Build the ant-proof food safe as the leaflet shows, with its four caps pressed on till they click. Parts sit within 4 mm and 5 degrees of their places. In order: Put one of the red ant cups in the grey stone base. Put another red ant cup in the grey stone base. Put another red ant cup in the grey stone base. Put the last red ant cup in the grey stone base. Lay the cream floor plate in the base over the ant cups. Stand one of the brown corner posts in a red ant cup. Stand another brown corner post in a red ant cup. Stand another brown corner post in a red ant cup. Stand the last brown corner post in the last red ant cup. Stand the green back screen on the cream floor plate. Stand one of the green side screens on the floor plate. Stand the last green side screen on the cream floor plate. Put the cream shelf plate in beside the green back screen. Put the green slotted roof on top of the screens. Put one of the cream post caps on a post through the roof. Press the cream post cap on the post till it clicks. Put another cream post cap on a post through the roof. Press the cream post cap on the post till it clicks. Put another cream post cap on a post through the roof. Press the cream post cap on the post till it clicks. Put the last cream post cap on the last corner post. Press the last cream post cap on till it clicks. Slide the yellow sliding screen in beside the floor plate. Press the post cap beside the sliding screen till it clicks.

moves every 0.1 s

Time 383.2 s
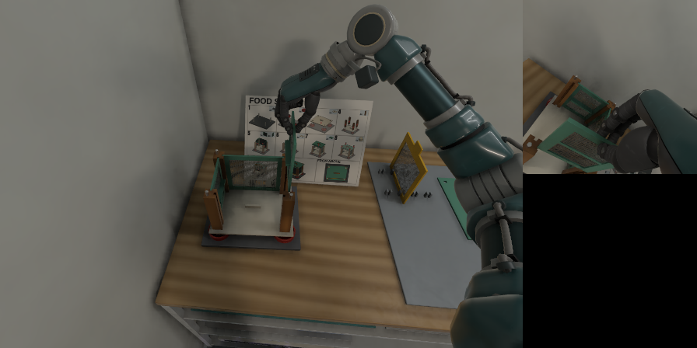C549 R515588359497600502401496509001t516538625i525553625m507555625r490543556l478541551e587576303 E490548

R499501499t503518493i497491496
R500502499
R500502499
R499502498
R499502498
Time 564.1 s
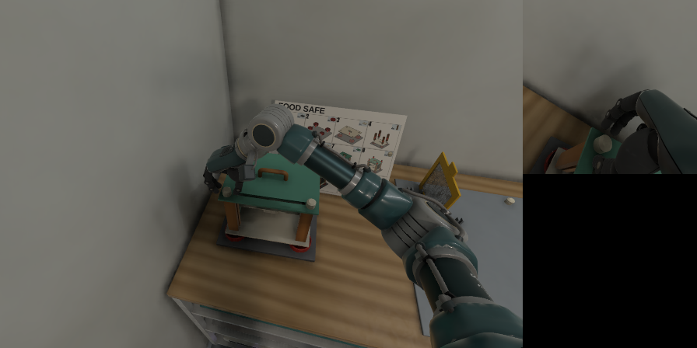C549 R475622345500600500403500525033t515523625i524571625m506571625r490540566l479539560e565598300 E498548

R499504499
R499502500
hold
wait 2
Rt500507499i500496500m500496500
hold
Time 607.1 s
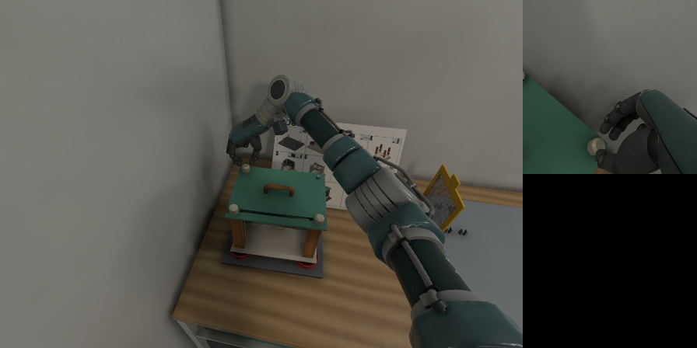C545 R486618380500600501400500502017t515531624i523563625m506563625r490540566l478539559e548583312 E497544

Rt500504500i500496500m500495500
Rt500504500i500496500m500495500
Rt500504500i500496500m500495500
Rt500504500i500496500m500495500
Rt500504500i500496500m500495500
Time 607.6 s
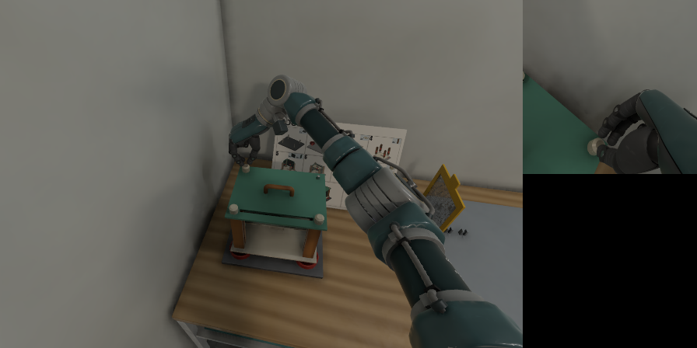C545 R486618380500600501400500502005t515536624i523557625m506556625r490540566l478539559e548584312 E497544

Rt500504500i500496500m500496500
Rt500504500i500495500
R499501498t500502500i500498500
R499503498t501508497i499497498m500496498r500500499
R500504499t502517493i498492496m499491495r500500497l501500498
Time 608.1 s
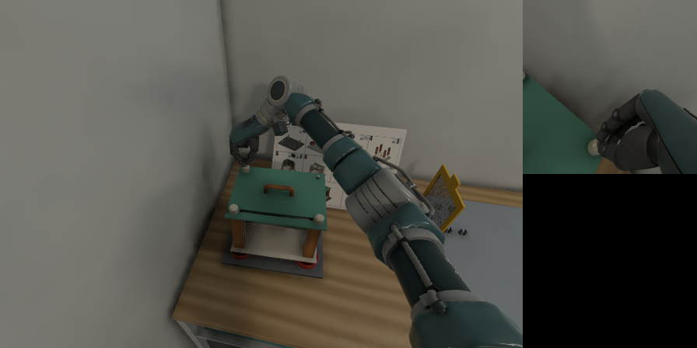C545 R486619380500600501400500502000t515541624i523552625m506551625r490540566l478539559e548584312 E497544

R500504499t503526488i497488495m499487493
R499503499t503525488i497488495m499487493r500500497l501501497
R498503498i497488495m500489494r500500497
R499503498r500500497l500500498
R500504498r500500497l500500498
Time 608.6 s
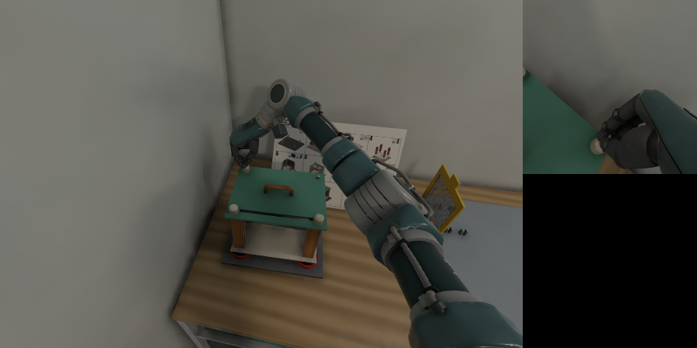C545 R486621380500600501400500502000t516547622i523552625m505546623r490540561l479540556e548585311 E497544

R500505499l500500498
R499506499r500501497l500501498
Rl500501498
Rl500501498
Rr500501499l500501498
R500507498
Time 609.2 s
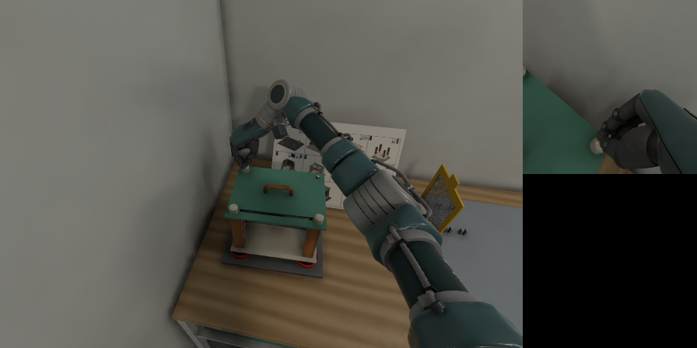C545 R486621381499600501400499502000t516547622i524553625m505546623r490541557l478541552e547585312 E497544

Rr499501499
Rr499501499
R499506499
R499505499r500501499
R499503499
R500500498
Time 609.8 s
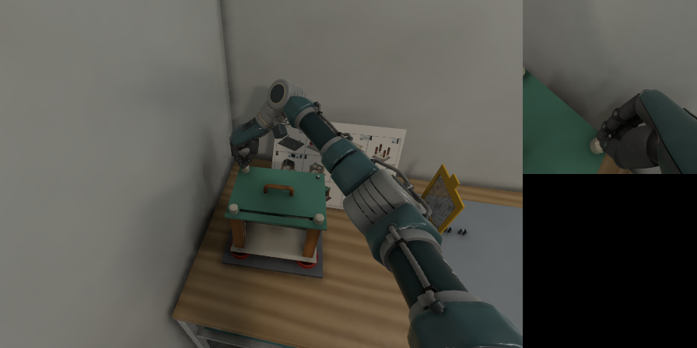C545 R486621381500600501400500502000t516547622i524553625m505546623r490543556l478542551e547584312 E497544

R499498498
R499497498
R499496498t502517492i497488495m500494496
R500496498t501508495i499495497m501501498r500499502l500499501
Rt500490501i501509500m501515502r500498506l501499503
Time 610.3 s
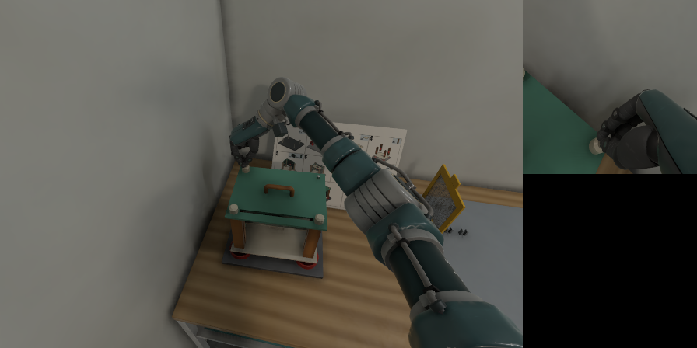C545 R486620381500600501400500502000t516547622i524553625m506548623r490542557l478541551e547584312 E497544

Rt499477502i500517500m501519502r500497507l501497506
Rt498476503m500518503r500499507l501498507
Ri499510500m500513501
Rt500494500i500504500r500501503
Rr500500502l500500501
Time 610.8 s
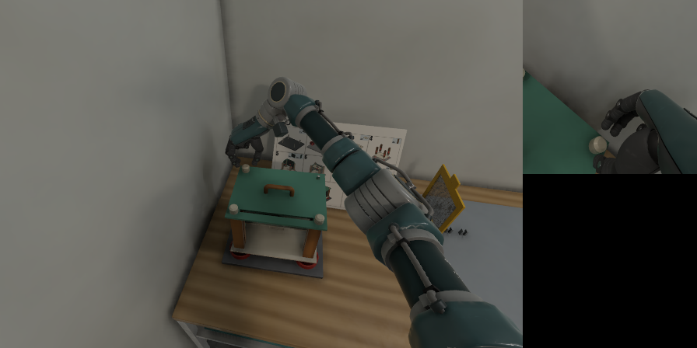C545 R486620381500600501400500502031t515523624i524570625m506570625r490540565l479539559e548584312 E497544

Rr500500501
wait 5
R498502498
R498504498
R498505498
R498505499
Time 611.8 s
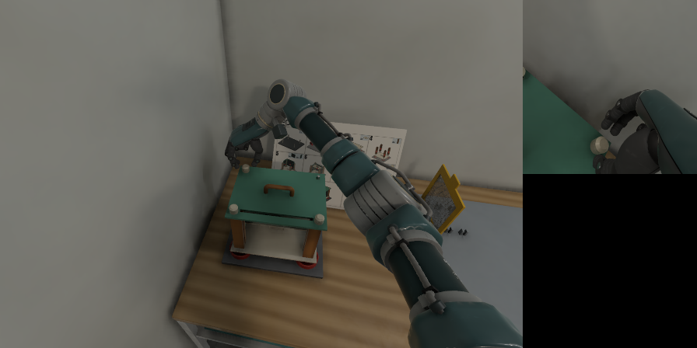C545 R486621380500600501400500502033t515523624i524571625m506571625r490540566l479539559e547585311 E497544

R499506498
R499506498
R499504498
R499503499
hold
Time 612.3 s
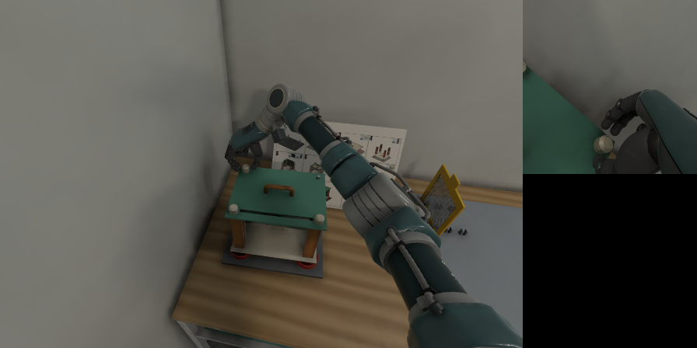C545 R486624381500600501400500502033t515523624i524571625m506571625r490540566l479539559e547586311 E497544

hold
hold
Rt500502500i500498500m500497500
Rt500504500i500496500m500495500
Rt500504500i500496500
Rt500504500i500495500m500495500
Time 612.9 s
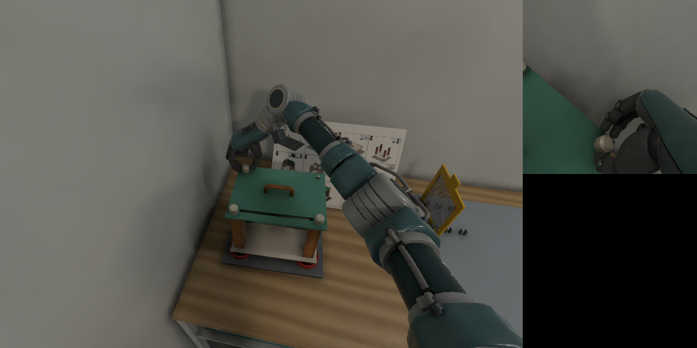C545 R486624381500600501400500502025t515527624i524567625m506566625r490540566l479539559e547586311 E497544

Rt500503500i500496500m500495500
Rt500503500i500495500m500495500
Rt500504500i500495500m500495500
Ri500495500m500499500
Rt500499500i500495500
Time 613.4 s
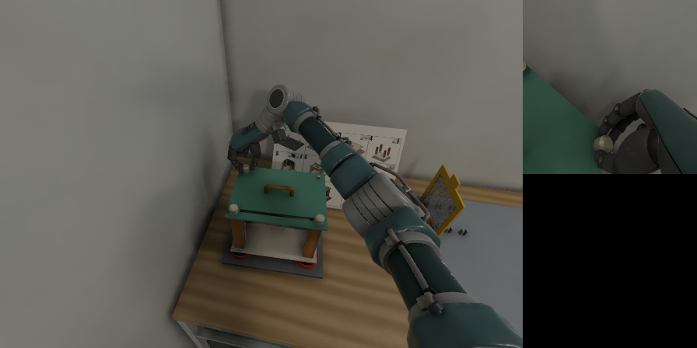C545 R486624381500600501400500502017t515529625i524560626m506562626r490540566l479539559e547586311 E497544

Rt500503499i499499499m500497499
Ri499500499r500500498l500500499
Rl500501498
Rm500498499r500500497
Ri500499500
R499498498l500500499
hold
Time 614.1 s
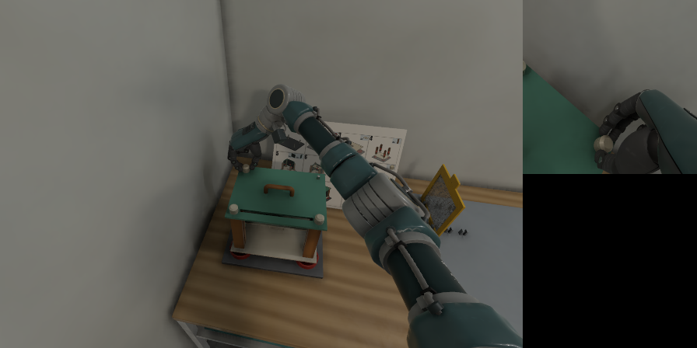C545 R486624381500600501400500502017t515529624i524561625m506561626r490540563l479540557e547586311 E497544

R499497498
R499497498
hold
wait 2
R499498498
R499497498
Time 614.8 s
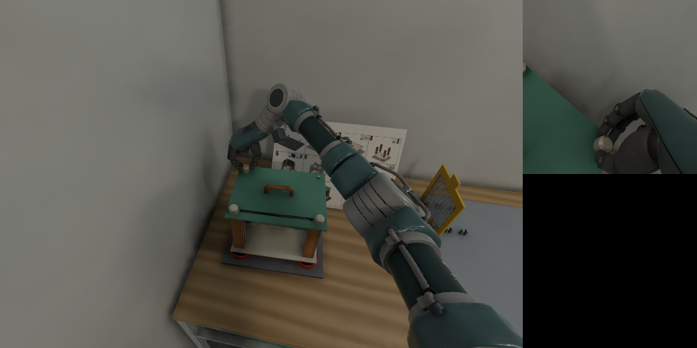C545 R486623380500600501400500502017t515529624i524561625m506561626r490540563l479540557e547586311 E497544

R500497498
R500497498
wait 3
Rt500501500m500499500
Rt500499500m500500501
Ri500501500m500501500
Rt500498500i500502500m500502500
Rt500497500i500503500m500503499
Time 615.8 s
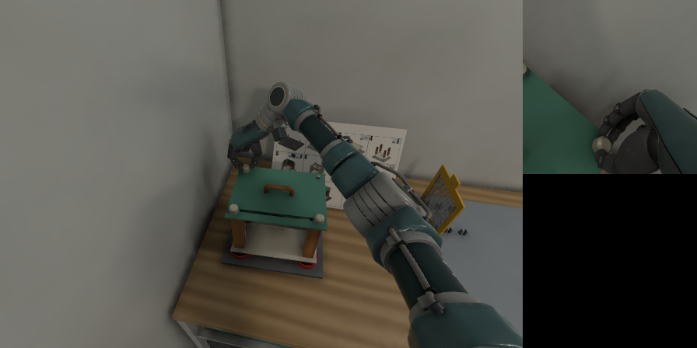C545 R486622380500600501400500502017t515530624i524561625m506562626r490540563l479540557e547586311 E497544

Rt500496500i500504500m500503500
Rt500492500i500509500m500509500r500500501l500500501
Rt500495500i500508500r500500502l500500502
Ri500506500
Rt500499500r500500502
